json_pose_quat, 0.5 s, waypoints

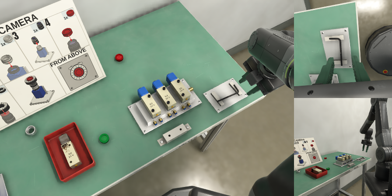R 490 27 933, 13 13 -98, -74 -65 -18, 35. Base. Camera 25 233 1594, 46 12 -88, 25 -97 -1
{"arm": {"position": [0.490, 0.027, 0.933], "rotation": [0.085, -0.909, 0.407, -0.031], "gripper": 0.035}, "base": [0.000, 0.000, 0.000]}

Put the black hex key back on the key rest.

{"arm": {"position": [0.491, 0.024, 0.967], "rotation": [-0.002, -0.912, 0.409, -0.001], "gripper": 0.040}}
